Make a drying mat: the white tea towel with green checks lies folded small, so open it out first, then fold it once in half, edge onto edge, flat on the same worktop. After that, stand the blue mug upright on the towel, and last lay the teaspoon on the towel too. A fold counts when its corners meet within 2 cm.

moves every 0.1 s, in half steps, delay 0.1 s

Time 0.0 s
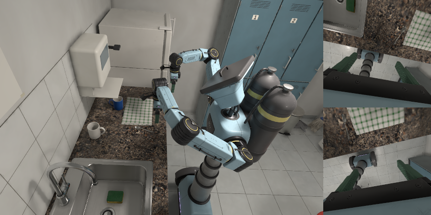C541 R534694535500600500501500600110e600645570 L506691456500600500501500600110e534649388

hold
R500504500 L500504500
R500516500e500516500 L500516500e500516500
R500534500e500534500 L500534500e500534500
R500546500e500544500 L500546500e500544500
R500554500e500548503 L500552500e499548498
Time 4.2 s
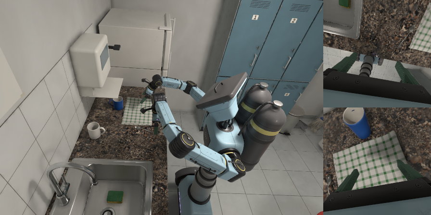C541 R477742560447585503511503599110e574719576 L506715456500600500501500600110e534673388

R436474468504516515500e451476475
R445472474502514513500e460476477
R452470476504510512500e463476478
R461472482506508511500e471476482
R471474485504508509500e479482486
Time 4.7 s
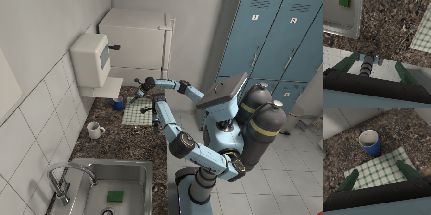C541 R459734551439578514523500597110e559712567 L506715456500600500501500600110e534673388

R480480490503506508500e486486488
R486488495e492490493 Le500498500
R493496498500502503500
R499500498
hold
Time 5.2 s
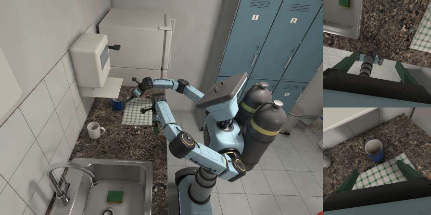C541 R455730549436574518527500596110e557710565 L506715456500600500501500600110e534673388

hold
R498500501 L498504504501502502460
R486506505 L489520526501508512460
R472512506501500502500 L480538550503514523460
R466514508 L474548562505516526460
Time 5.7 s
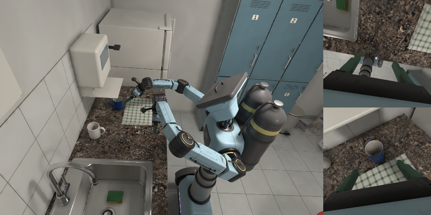C541 R452732550435574518527500596110e555711564 L504719462491600502507499600075e534674391

R466514508501500502500 L474548562506518528460
R468512507 L474546562505518529500
R469512509501502502500 L475546564505518529500
R468512507501502504500 L475544564506518528500
R468516507 L477542555506516528500
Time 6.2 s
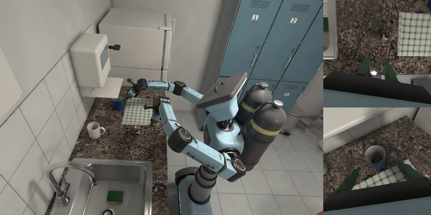C541 R444735552435573519528500596110e550712560 L498731477469595509522499597035e533678400

R466522508501500502500 L477538550505514524500
R463530511 L479540546504512519500
R457548513 L477548545502506513500
R452560513 L475554544
R460556513501500502500 L479546536
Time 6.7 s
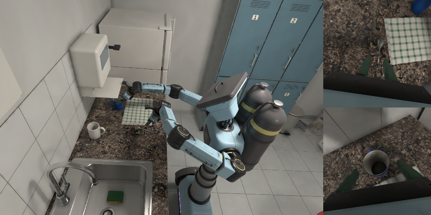C541 R433744554434572520528500596110e544714553 L491743490454588515532500595035e534684409

R472540509 L487530522
R487518502 L494514509
R497506500
hold
hold
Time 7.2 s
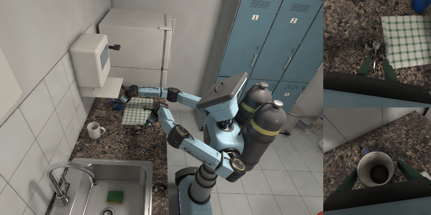C541 R428752556433572520528500596110e539718545 L489748495454587515532500595035e534690416

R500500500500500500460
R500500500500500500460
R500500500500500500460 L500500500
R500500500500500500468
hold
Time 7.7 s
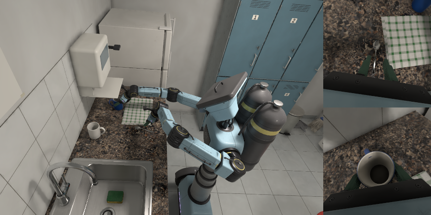C541 R428752556433572520528500596078e539718545 L489748495454587515532500595035e534690415

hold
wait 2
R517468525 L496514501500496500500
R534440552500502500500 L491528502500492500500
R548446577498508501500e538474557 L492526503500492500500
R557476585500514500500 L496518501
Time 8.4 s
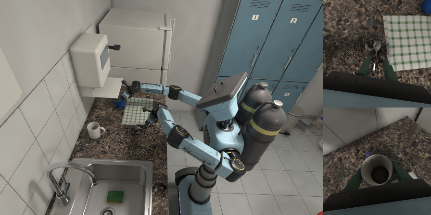C541 R432744563433572521530500596080e542715550 L487752495453588513528500596035e534692417

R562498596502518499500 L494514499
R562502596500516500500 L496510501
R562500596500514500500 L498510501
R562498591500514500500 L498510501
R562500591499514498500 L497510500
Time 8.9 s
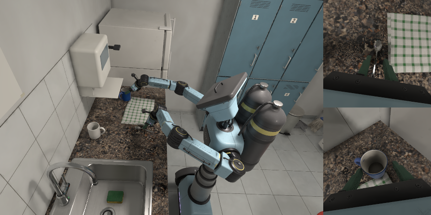C541 R451742591437572531544500590087e559715567 L486756495453588513527500596035e534695418

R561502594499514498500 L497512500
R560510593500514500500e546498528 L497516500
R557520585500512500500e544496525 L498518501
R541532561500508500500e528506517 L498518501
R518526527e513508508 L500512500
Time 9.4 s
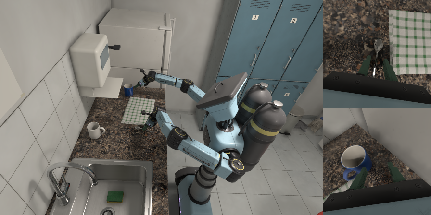C541 R465745613441572537554500584060e569714573 L486759495453587513527500596035e534697418

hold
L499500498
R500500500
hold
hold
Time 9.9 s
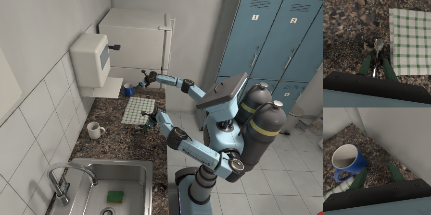C541 R467748614441572538554500584060e570715574 L486761495453587513527500596035e534698419

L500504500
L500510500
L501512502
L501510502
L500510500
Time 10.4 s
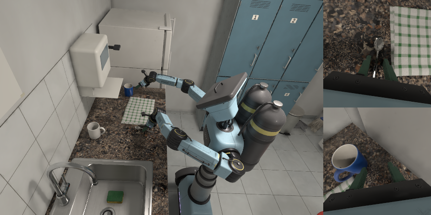C541 R466748614441572538554500584060e570715574 L486763495453588513527500596035e534699419

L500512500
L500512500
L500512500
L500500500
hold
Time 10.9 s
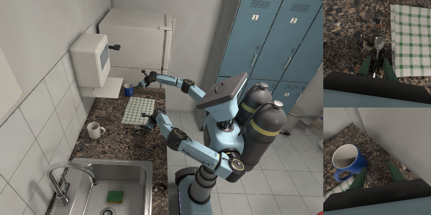C541 R466748614441572538554500584060e570715574 L486764495453587513527500596035e534700419

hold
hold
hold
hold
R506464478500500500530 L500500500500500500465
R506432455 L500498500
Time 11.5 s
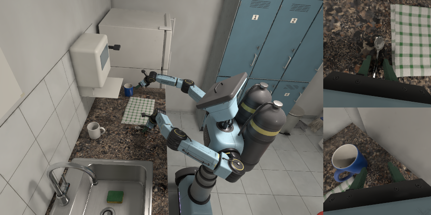C541 R467747614442572538554500584060e571715574 L486764495453588513527500596033e534700419

R480436440501506502500
R446460435502510503500
R434478442502510503500
R446484455502508503500
R472492473
